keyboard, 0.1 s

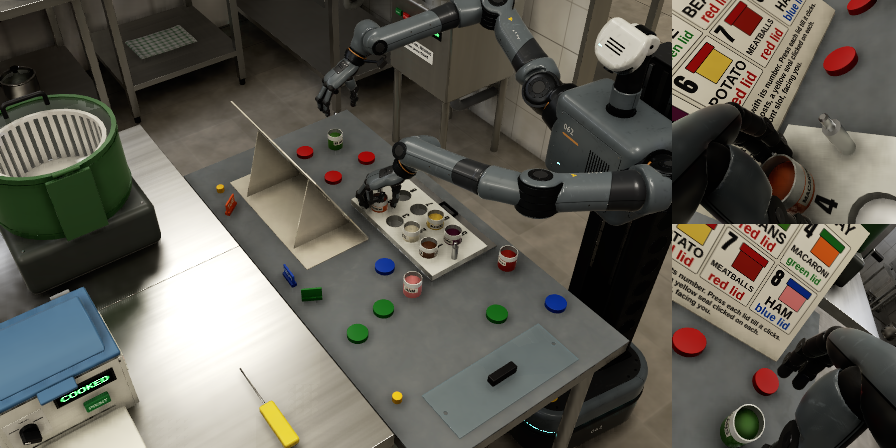R -26 1205 1785, 0 100 0, -90 0 -43, 70, tips 17 3 124, 28 90 124, 6 90 125, -13 40 67. L 79 1306 1476, -1 100 0, 99 1 -11, 54, tips 16 -11 124, 27 -82 125, 6 -82 124, -13 -40 64. Base. Camera 1349, -2 68 73, 100 3 0

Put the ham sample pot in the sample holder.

L> d1 r10
